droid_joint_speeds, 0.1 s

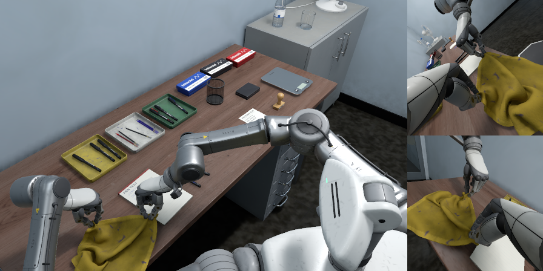R joints 110 -3 -88 68 -74 36 -152, 371 413 68, -22 10 -97, 38 93 1, 0, tips 17 42 133, 18 58 134, 7 48 68, -11 47 60. L joints -23 70 48 114 111 -94 -43, 357 577 68, 0 -1 -100, -57 82 -1, 0, tips 17 -43 133, 18 -60 134, 7 -49 68, -11 -46 61. Torso joints 516. Camera -266 318 935, 75 -8 -65, -8 -100 3

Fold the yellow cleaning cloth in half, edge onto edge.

[0.15, 0.12, 0.08, 0.10, 0.04, 0.10, 0.15, 1.00, 0.000, 0.000, 0.000, 0.000, 0.000, 0.000, 0.000, 0.000, 0.000, 0.000, 0.000, 0.000, 0.10, 0.04, 0.15, -0.04, 0.12, -0.03, 0.16, 1.00, 0.000, 0.000, 0.000, 0.000, 0.000, 0.000, 0.000, 0.000, 0.000, 0.000, 0.000, 0.000, -0.001]
